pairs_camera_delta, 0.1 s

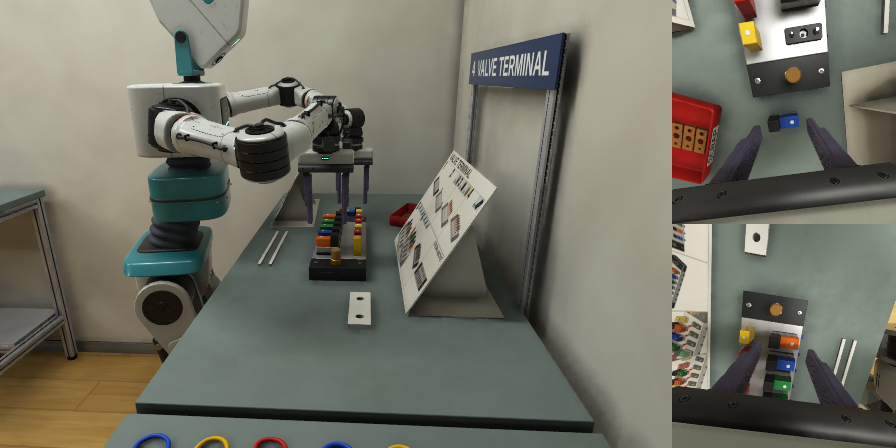R -21 -15 1073, 1 95 32, -100 -1 6, 72. L 53 -80 1428, 1 95 32, -100 -1 7, 72. Base. Camera 454, -1 -95 -32

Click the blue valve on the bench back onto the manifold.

R: position x=+0 y=+0 z=+0 rotation rx=-0.1 ry=+0.1 rz=+0.0 | L: position x=+0 y=+20 z=+7 rotation rx=-0.1 ry=-0.1 rz=+0.0 | base forward=+0 left=+0 turn_left=+0.0
